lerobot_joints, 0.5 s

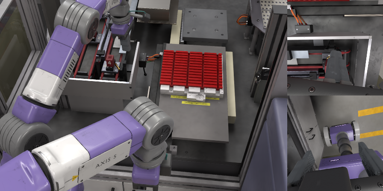R joints -42 25 0 94 -15 76 48, 360 50 332, 0 0 -100, 0 -100 0, 94. L joints 55 34 -30 65 19 65 85, 201 705 150, 8 -1 -100, -20 -98 0, 0. Torso joints 380. Camera 414 -340 1061, -10 66 -74, 99 12 -2
{"right_j1.pos": -41.9, "right_j2.pos": 24.6, "right_j3.pos": 0.4, "right_j4.pos": 93.7, "right_j5.pos": -15.3, "right_j6.pos": 76.0, "right_j7.pos": 47.9, "right_grip.pos": 100, "left_j1.pos": 55.3, "left_j2.pos": 34.2, "left_j3.pos": -30.1, "left_j4.pos": 65.0, "left_j5.pos": 18.8, "left_j6.pos": 65.0, "left_j7.pos": 84.8, "left_grip.pos": 0, "t1.pos": 380.0}

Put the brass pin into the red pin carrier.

{"right_j1.pos": -41.9, "right_j2.pos": 24.7, "right_j3.pos": 0.4, "right_j4.pos": 93.7, "right_j5.pos": -15.3, "right_j6.pos": 75.9, "right_j7.pos": 47.9, "right_grip.pos": 100, "left_j1.pos": 53.0, "left_j2.pos": 32.8, "left_j3.pos": -33.7, "left_j4.pos": 70.2, "left_j5.pos": 21.4, "left_j6.pos": 61.2, "left_j7.pos": 99.0, "left_grip.pos": 13, "t1.pos": 380.0}
